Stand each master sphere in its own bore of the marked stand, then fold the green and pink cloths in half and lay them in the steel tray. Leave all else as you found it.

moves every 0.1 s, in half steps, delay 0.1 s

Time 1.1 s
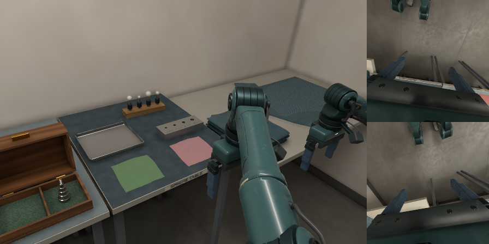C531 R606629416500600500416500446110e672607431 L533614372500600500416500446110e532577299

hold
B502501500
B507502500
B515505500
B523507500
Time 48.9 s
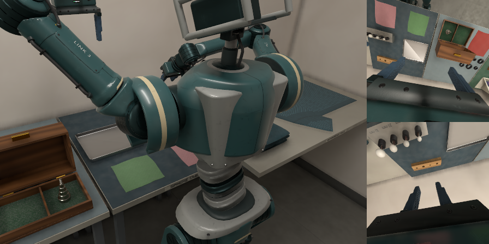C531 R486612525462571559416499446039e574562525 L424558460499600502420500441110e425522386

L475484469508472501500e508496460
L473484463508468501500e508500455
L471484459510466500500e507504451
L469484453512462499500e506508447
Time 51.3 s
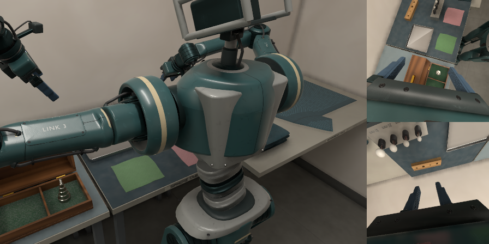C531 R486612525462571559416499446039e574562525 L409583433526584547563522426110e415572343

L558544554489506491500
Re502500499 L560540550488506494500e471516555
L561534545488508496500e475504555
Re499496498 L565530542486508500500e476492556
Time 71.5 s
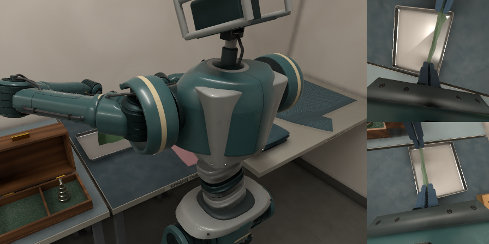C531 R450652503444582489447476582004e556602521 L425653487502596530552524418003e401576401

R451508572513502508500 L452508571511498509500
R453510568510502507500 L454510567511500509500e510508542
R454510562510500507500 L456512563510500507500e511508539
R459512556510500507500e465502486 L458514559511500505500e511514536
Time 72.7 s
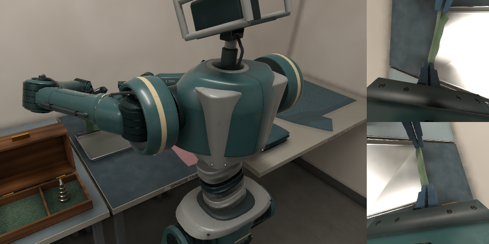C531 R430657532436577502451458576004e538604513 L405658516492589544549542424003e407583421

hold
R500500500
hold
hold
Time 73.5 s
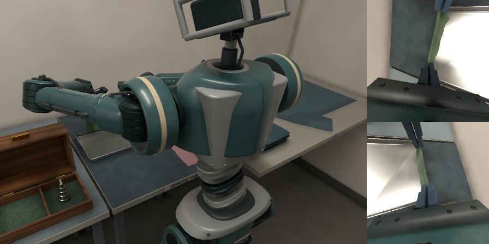C531 R430657532436577502451458576004e537603513 L405658516492589544549542424003e407583421

hold
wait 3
R500512503 L498510501
R498522504 L498522504
R498530504 L498528504
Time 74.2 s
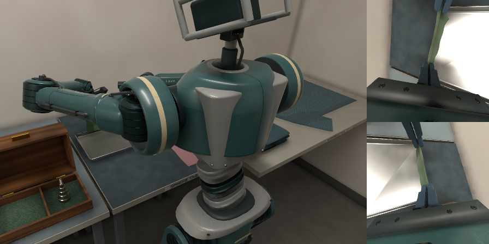C531 R430658533436577502451457576004e537604513 L405658516492589544549542424003e407584421

R500530500 L498528501
R504526495 L502524496
R507518490 L505518489
R511514487 L508512484
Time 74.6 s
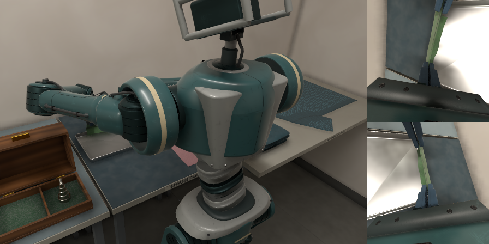C531 R430664533436577502451458576004e536607511 L405664516492589544549542424003e408587422

R511510485 L512510482
R513508484 L512512482
R514510482 L512512482
R513514481 L513514481
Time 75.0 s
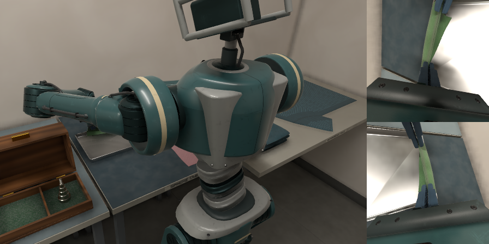C531 R432666529436577502451457576004e539608512 L407667513492589544549542424003e407587420

R512514482 L511514480
R507508490 L506510488
hold
L500500500
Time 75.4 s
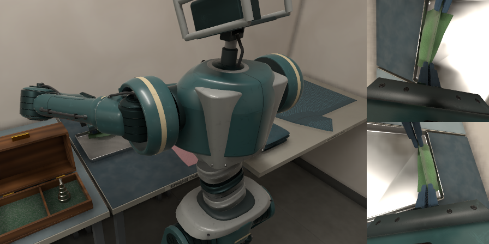C531 R434668526436577502451457576004e542609513 L409669510492589545549542424003e406588417

hold
R500498500 L500498500
R498488501501500502500 L497488502503500500500
R496476505504500502500 L496474505504500502500
R494464509505500504500 L495462506505500504500e495476493
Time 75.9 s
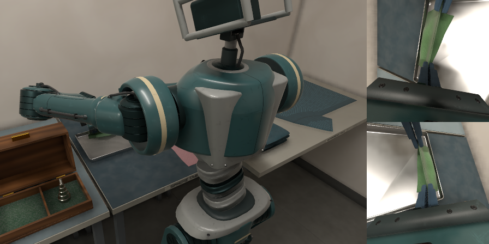C531 R434667526436577502451457576004e542609514 L409668510492589545549543424003e406588417

R494456512508500504500 L491456509506498505500
R492456516509500506500 L489456515509500506500
R488462521509500506500 L485462520509500506500
R482472530508500504500 L479470529509500506500
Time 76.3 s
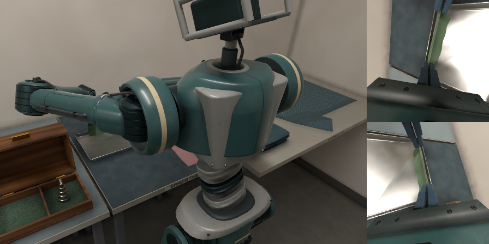C531 R432658529433574507453451573004e543605516 L407659512489586550547549427003e405583416

R477482536508500504500 L474482536506500505500
R473494541508500504500 L473494541506500505500
R471502542507500507500 L471502542509498506500
R475510537506500505500 L475510537508500504500
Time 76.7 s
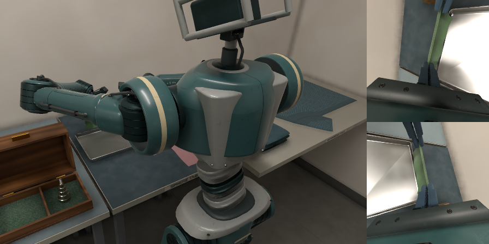C531 R427655537431571511454445570004e539604514 L402656520486583554545554429003e407583419

R480516531505500504500 L479516529505500504500
R487522519 L488522518
R495526511 L494524509
R498522504 L497522502
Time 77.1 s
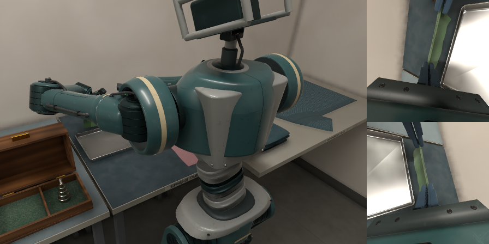C531 R424659542429569512456443569004e532605509 L399659526484581557544557431003e409587424

R498518501 L498516501
R500510500 L500510500
L500504500
hold
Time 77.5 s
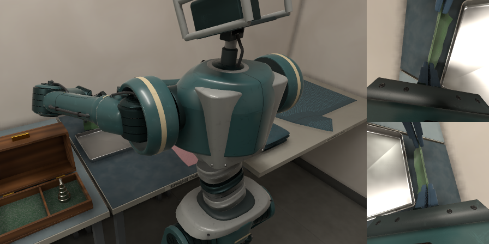C531 R424662542429569512456442569004e530607507 L398663526484581557544558431003e410589425

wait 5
R500502500
R502506496499502498500 L503506493499500498500
R507512490498502497500 L506514488496500498500
R511516485495500496500 L508516484495500496500
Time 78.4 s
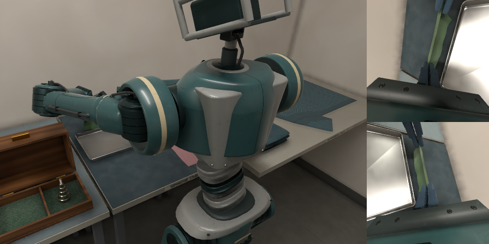C531 R424662542429570512456443569004e530607507 L399663526484581557544557431003e410589425

R513518481492500496500 L512516482492500496500
R514518478491500494500 L515516477492500496500
R517518476491500494500 L517520476492500496500
R517518476492500496500 L517518476494500495500
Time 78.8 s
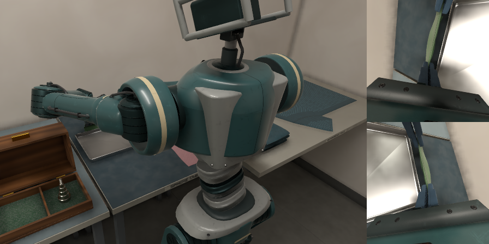C531 R426666538432572509454448572004e533608508 L401666522487584553546552428003e410590424

R519518474494500495500 L518518473491500494500
R518516473494500495500 L518516473492500496500
R519514472495500496500 L519516472495500496500e494494492
R518512470496500498500 L516514471496500498500
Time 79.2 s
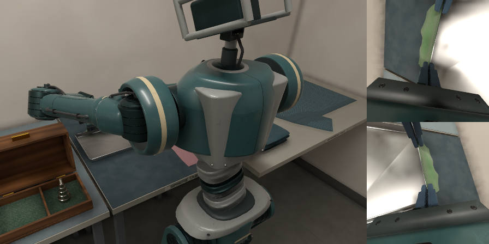C531 R430670533434575505453453574004e536610510 L405670516490587548548547426003e409590422

R518510473496500498500 L516510474496500498500
R517510476496500498500 L514510475496500498500
R517510478496500498500 L515510477496500498500
R515508480 L514508478
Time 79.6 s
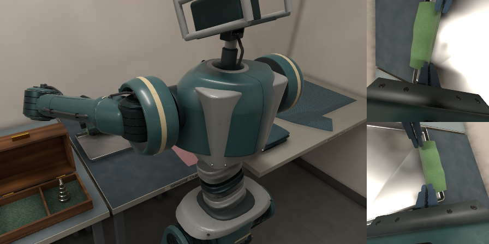C531 R434672527435576503452456576004e541611512 L408673511491589546548544424003e407589419

R514506482499500498500 L513506481499500498500
R509504489
R502502496 L502502496
hold
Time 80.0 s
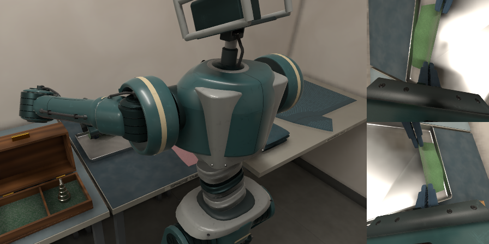C531 R436673523436577502452457576004e544612513 L411674507492589545549543424003e406589417

hold
R502502496 L502502496
R505506494 L504504492
R507506493 L506504491
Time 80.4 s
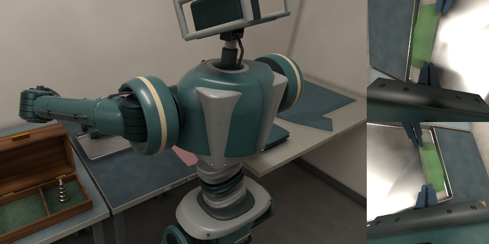C531 R436674523436577502452457576004e544612513 L411674506492589545549542424003e406589416

R504502495 L504504492
L502502496
R502500499
hold
hold
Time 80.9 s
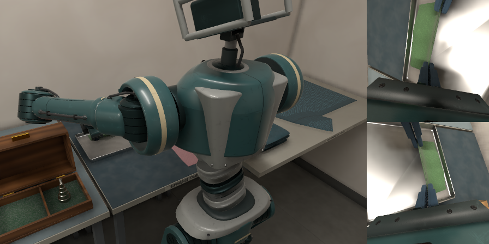C531 R437674522436577502452457576004e545612513 L412675505492589545549542424003e406589415

R500500500500500500508 L500498500500500500514
R500498500500500500518 L499498498500500500519
R500496500
R500494497500500500506 L502496499500500500506
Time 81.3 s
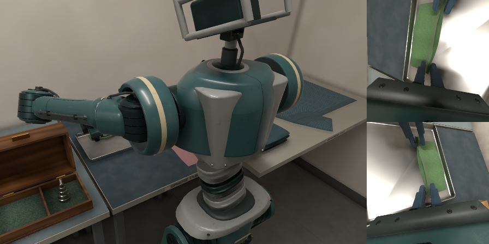C531 R437674522436577502452457576018e545612513 L412675505492589545549542424018e406589415

R504496495 L504494495
R506496491 L506492491
R508492487 L508492487
R511488485500500500506 L511490485500500500506
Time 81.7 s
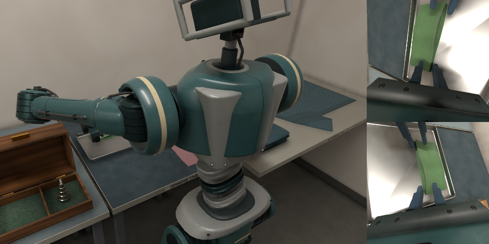C531 R438673520436577502452457576024e546612514 L413674504492589545549542424024e405589414

R513482484 L513482484
R512476482500498500504 L514474482500500500504
R512464482 L512462482
R510460483500500500500 L510458483
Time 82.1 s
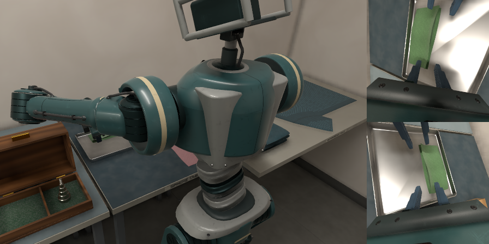C531 R440670517436577502451457576034e549611516 L415670500492589545549543424034e404587410

R506472491 L506472491
R502490496
hold
hold
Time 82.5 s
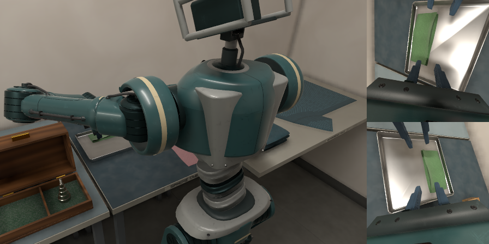C531 R442664515436577502451457576034e551609517 L416664498492589545549543424034e403584407

R510482486495500496503 L508482487495500496497
R522462472490500493496 L520464473491500494495
R539452455486500490500 L539454458487500492500e493466480
R553452440483500490497e515486511 L554456442482500488500e495466476
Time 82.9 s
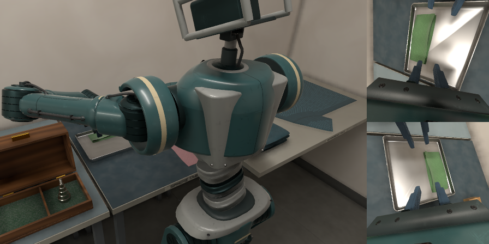C531 R444660512438578500450461578032e552607519 L418660496494591542550539423029e402582406

R566460431483500490500e542484517 L567462433482500488500e494472475
R574472428483500490500e543484516 L574470428482500488500
R577482436482500488500 L577480433482500488500
R577490443484498487500 L580488440485500489503
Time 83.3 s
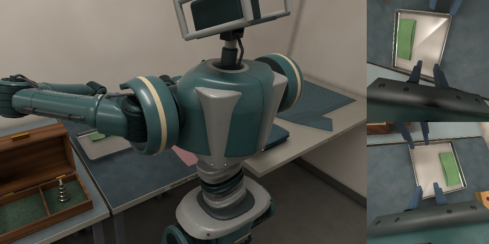C531 R457652498443582490448474582029e561603522 L431652482501595530552525419029e401576400

R581498455486500490500 L588496457486500490500
R589502466487500492500 L595500472487500492496
R601504480487500492500 L604504485487500492500
R609504491489498491500 L610508493490500493500e521500581
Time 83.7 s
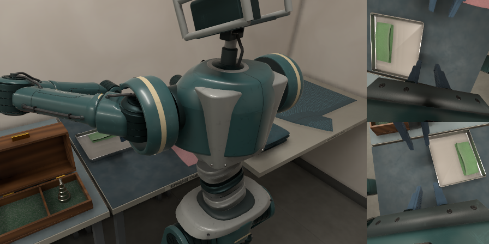C531 R474650488449584482447486584029e573603523 L449650472507598520554513417029e402575403

R606506504490498493500 L608510504490500493500
R602508516491500494500 L603510513491502494500
R601516524492500496500 L598514524494500495500
R599520533495500496500 L595518533498500497500
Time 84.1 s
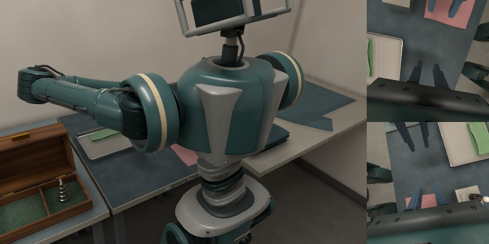C531 R496651488453585475446495584029e595599521 L472652472512598513554504416028e408576422

R596528535 L591524538498500497500e561520589
R591536538498500497500 L589530542
R584542539 L580534544499500498500
R575546537 L571540541499500498500
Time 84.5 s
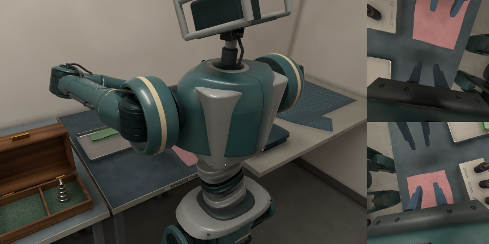C531 R517657495455585473446498584029e615596513 L492658480514599510554501416028e420581440

R560554529499498498500 L555552529
R543556523 L539560521
R530548518 L525552514
R518536512 L517538507
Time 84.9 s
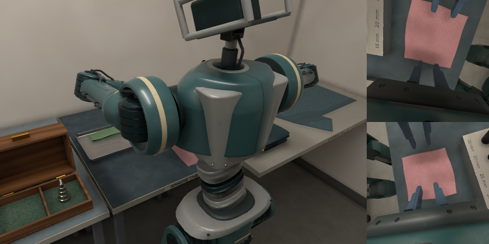C531 R530668501455585472446499584029e624594507 L504668486514599509554500416028e432590450

R509520506 L510520503
hold
hold
hold
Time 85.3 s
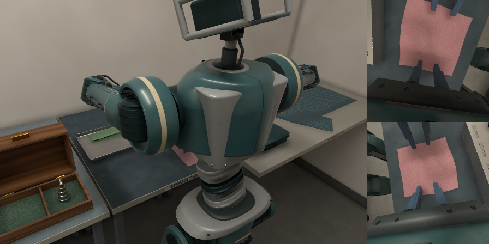C531 R532673503456585472446499584029e624595507 L507673487514598510554500416028e435593451

R500510500500502500500e493498505 L498512497500502500500
R500520500498502501500 L497524495
R500522500 L497526495
R502518499 L500520497
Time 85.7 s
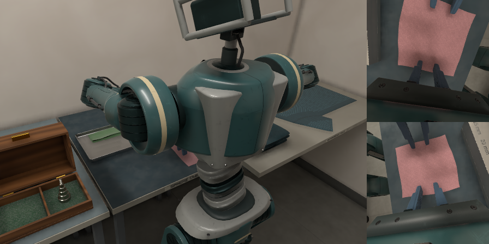C531 R532675503455585472447500585029e624595507 L506676487514598510553500415028e435594451

R500512500 L502514499
R500508500 L500510500
R500506500500500500497
R500506500500500500496
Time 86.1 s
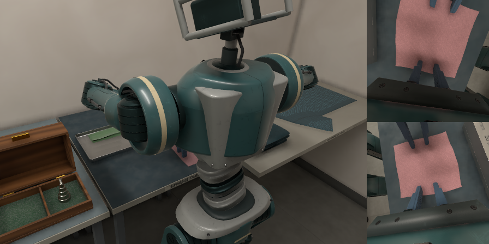C531 R532677503455585472447500585029e623596508 L506678486514598510553501415028e435596451

R500506500500500500490
hold
R500506503502500499509
hold
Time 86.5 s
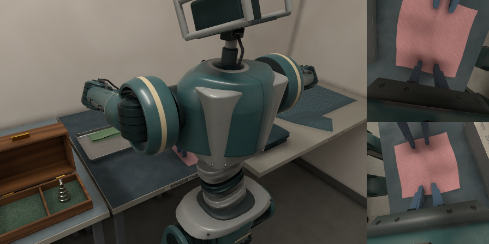C531 R533677503455584472447500584020e623596508 L506678486514598510553500415028e435596451

hold
R502506496499500498500
hold
R502506496499500498494 L500508500498500501493
hold
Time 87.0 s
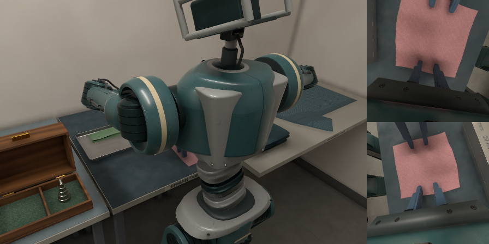C531 R532677503455585472447499585028e623596508 L506678486515598510553500415028e435596451

L500506500500500500500
L498506501
hold
R500504500500500500494 L498506501500500500494
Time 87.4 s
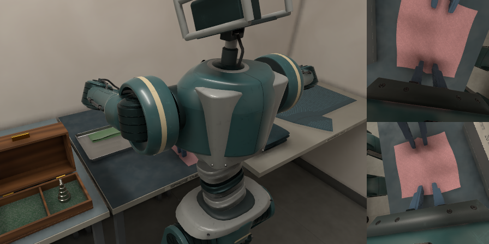C531 R532677503455585472447500585023e623596508 L507678486514599509553500415022e436596451

hold
hold
R501504502500500500494 L498506501500500500494
hold
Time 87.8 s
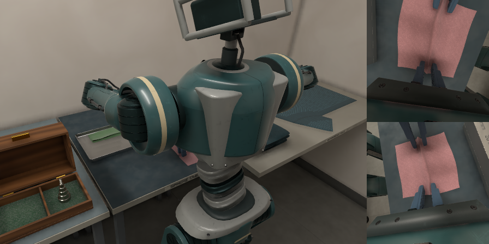C531 R532677503455585472447500585017e623596508 L507678486514598509553500415018e435596451

hold
R500506503500500500496 L498506501500500500496
hold
hold
